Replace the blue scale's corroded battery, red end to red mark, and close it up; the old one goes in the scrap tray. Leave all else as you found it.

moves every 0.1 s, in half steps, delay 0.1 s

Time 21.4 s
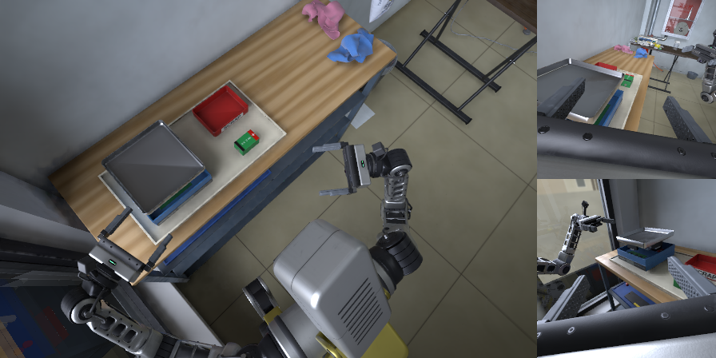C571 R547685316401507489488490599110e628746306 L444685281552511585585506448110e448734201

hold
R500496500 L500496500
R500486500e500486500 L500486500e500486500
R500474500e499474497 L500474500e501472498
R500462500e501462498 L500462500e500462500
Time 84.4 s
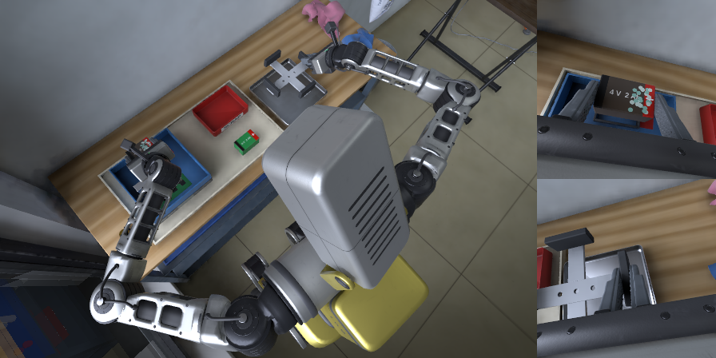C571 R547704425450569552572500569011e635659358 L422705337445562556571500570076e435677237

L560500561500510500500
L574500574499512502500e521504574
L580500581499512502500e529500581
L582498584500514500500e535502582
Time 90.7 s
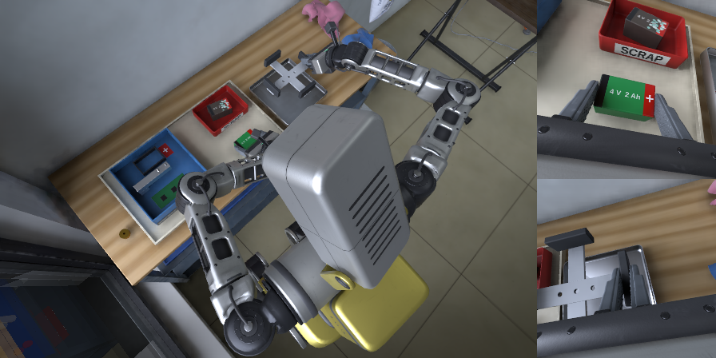C571 R547704425450569552572500569011e635658358 L498726359444562555570501571076e473665293

L501448498
L500468500
L500488500
hold
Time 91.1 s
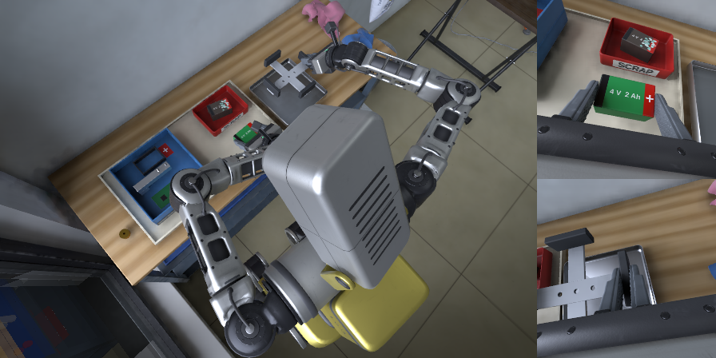C571 R547704425450569552572500569011e635658358 L498716359444562555570501571076e471660292

hold
L477480494
L451458486
Re500500500 L427444477e436454457
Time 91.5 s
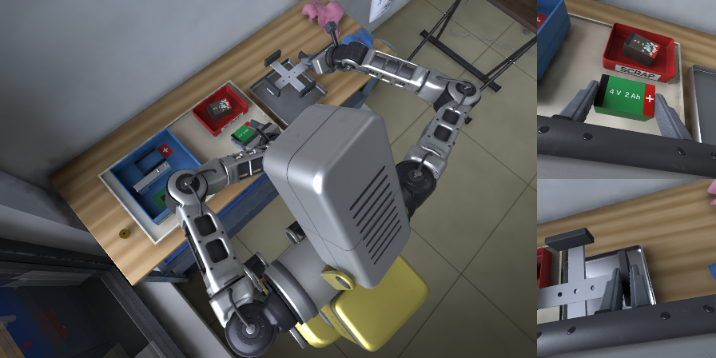C571 R547704425450569552572500569011e635658358 L495713358444562555570501571076e469659292

L408444471e428452445
L393460469e421464428
L386480465e428476423
L382492464
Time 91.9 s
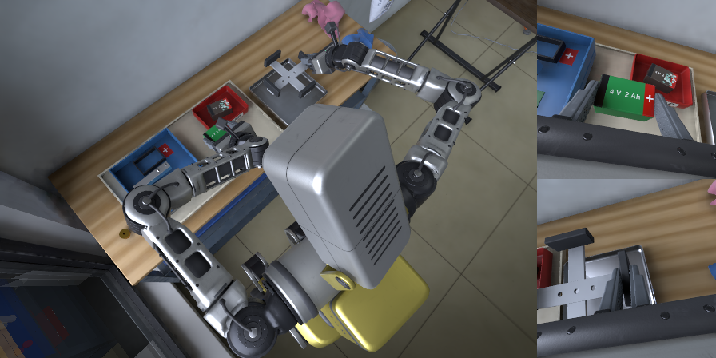C571 R547704425450569552572500569011e635658358 L473704352444562555570500571076e453650279

L382494466499500502500
L383498466
L384498465e460494415
L382498464500500500500e467492414
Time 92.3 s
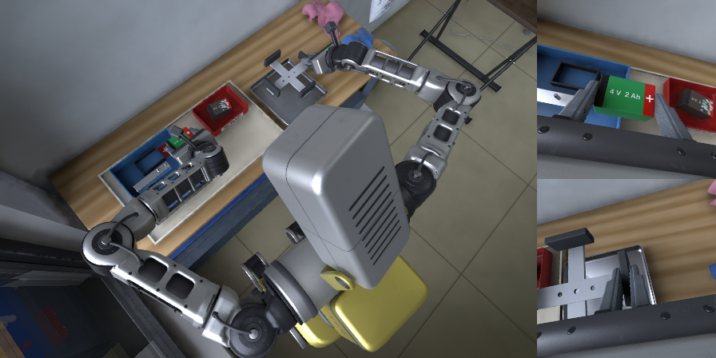C571 R547704425450569552572500569011e635658358 L447703344444562555571501571076e439648260

L388500466e474498422
L410514472e483508442
L437530480e491518467
L469546490e496524489
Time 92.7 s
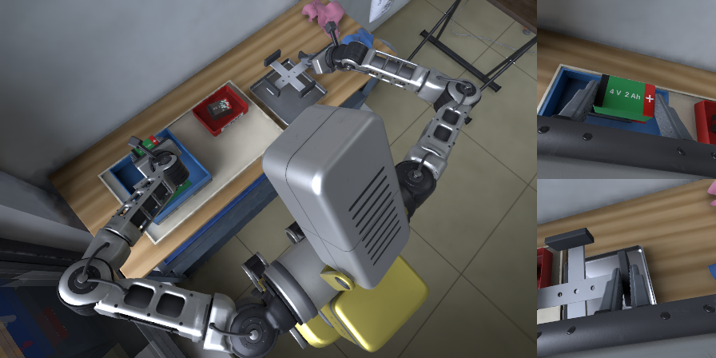C571 R546704425450569552572500569011e635658358 L425705338444562555571501571076e433648244

L493550497e499524502
L501532498
hold
hold
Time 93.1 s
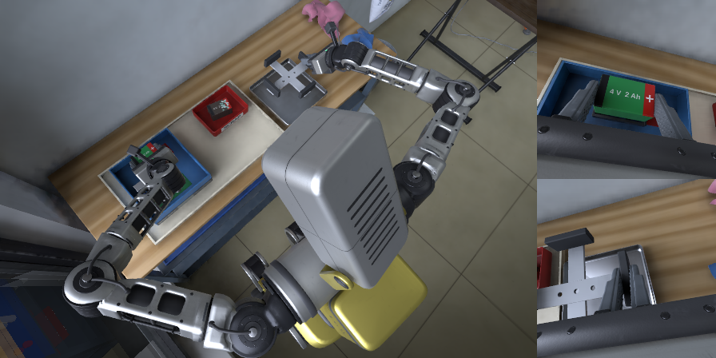C571 R547704425450569552572500569011e635659358 L422714337444562555571501571076e433653243

hold
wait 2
L500504500500502500500
L500510500500504500500
L500516500
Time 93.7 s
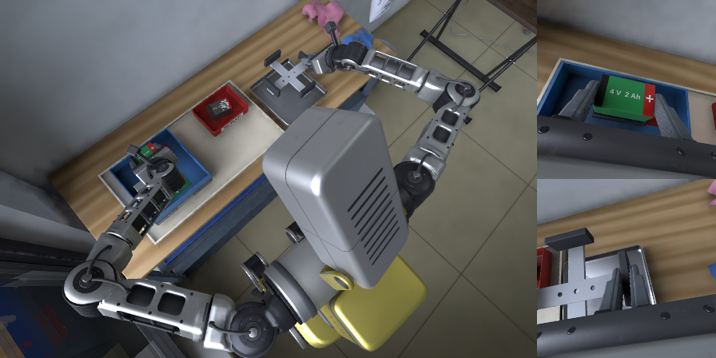C571 R547704425450569552572500569011e635659358 L423714337444562555571501570076e433653243

L500516500
L501518498
L501518498
L500512500
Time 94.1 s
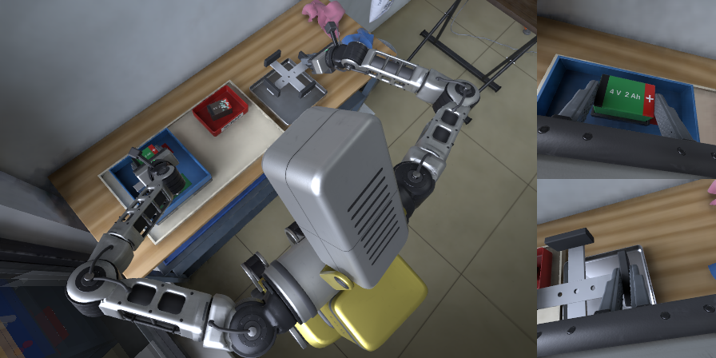C571 R547704425450569552572500569011e635659358 L422718337445562556572501570076e433655243

hold
hold
L501502498500500500522
hold
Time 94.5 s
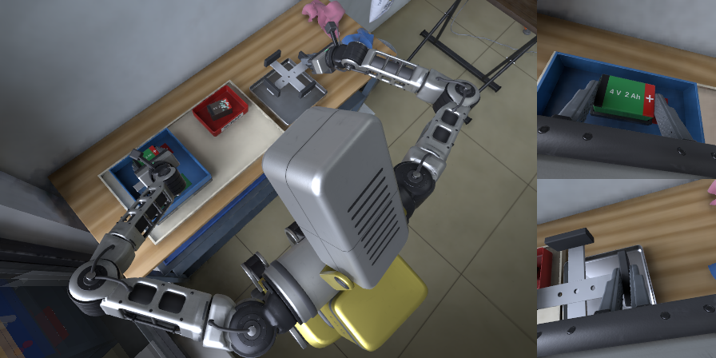C571 R547704425450569552572500569011e635659358 L422719337445562556572501570076e433656243

hold
L500500500
R497500497 L500494500
R480498482 L500472500
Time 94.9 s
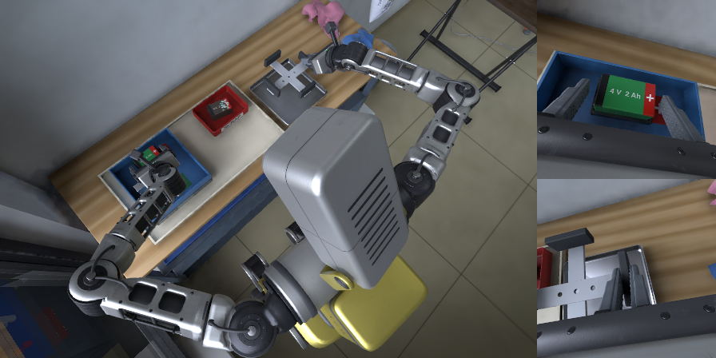C571 R547704425450569552572500569011e635659358 L422720337445562556572501570098e433656243

R456498462 L500446500e499470493
R432496442 L498424495e500454487
R415498426 L494416484496502498491
R409498421 L486446449483506490500
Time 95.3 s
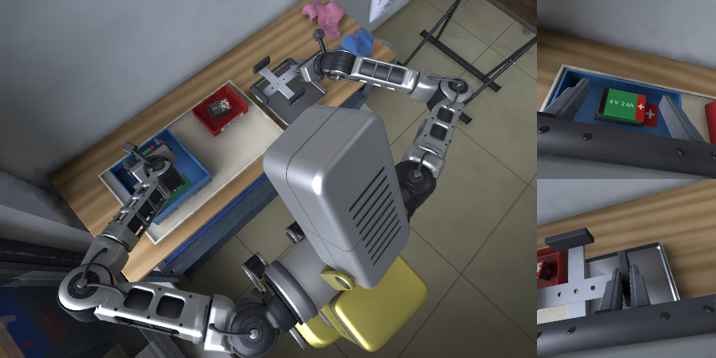C571 R535704415450569552572500569011e631659361 L422706336445562556572501570098e433650241

R407496420 L478476419469512481484
R407496420 L475496401463516476500
R407496420499498502500e411512527 L475502396463518474491
R407496420e401506523 L474502393464518473500
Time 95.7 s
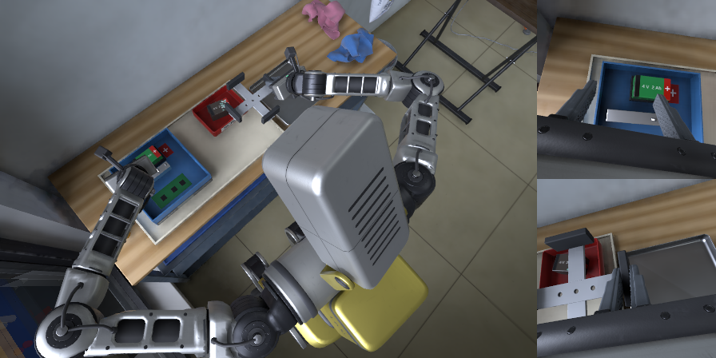C571 R514703398450569552572500569011e616663367 L417701318460580544579506561071e432643226

R407496420 L474502393466518473490
R406496422 L477508397467520472500
R407498420 L480518400467520472494
R407498420 L480548414465518475500e501504494
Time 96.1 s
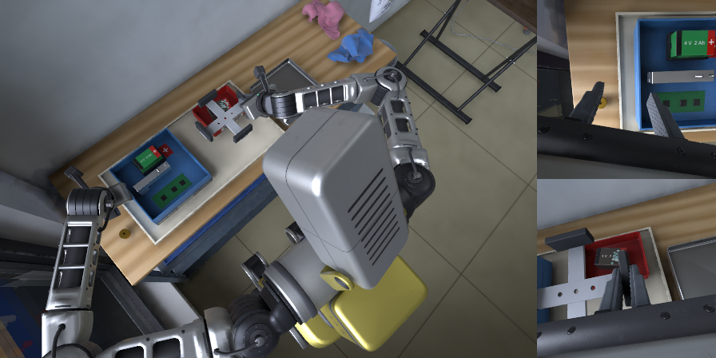C571 R493702380450569552572500569011e593666371 L412702295484595526588502548055e434644211

R407496420 L484576429463516479497
R406496422e384498469 L489580451469514486500
R407496420e387494459 L495568467478510490500
R408496418 L499538484489506495500
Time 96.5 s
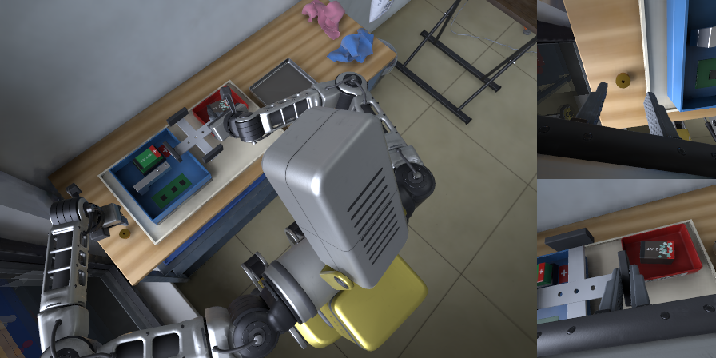C571 R472702363450569552572500569011e567667367 L409717282499600503593499537052e433646213

R409496421
R412496424
R422500431
R448516454
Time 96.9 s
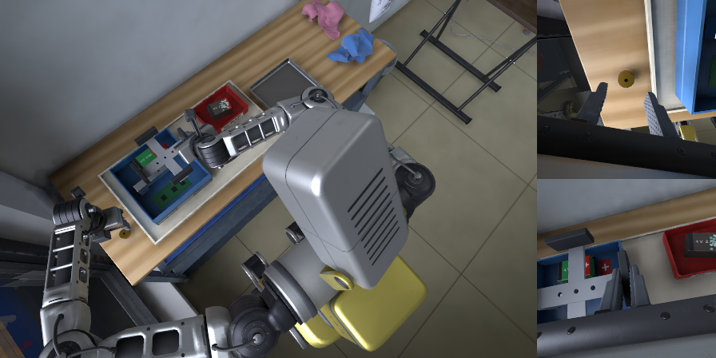C571 R452702345450569552572500569011e545667354 L409720280501600500594499535052e433647215

R476530480 L500500500
R493524497
hold
R501500498
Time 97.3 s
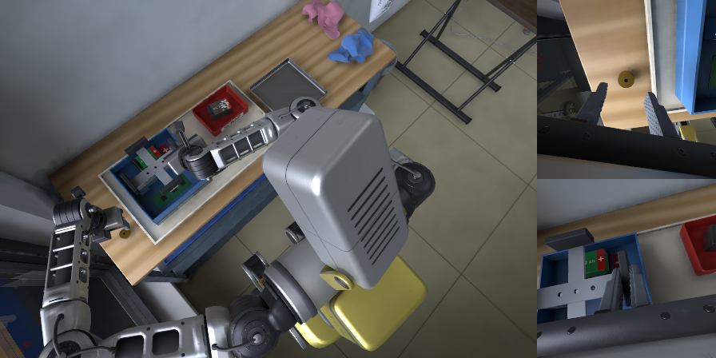C571 R447706341450569552572500569011e538669347 L409720280501600500594499535052e433647215

hold
L500504500500500500503
L500526500
R500500500 L498548499499498502493
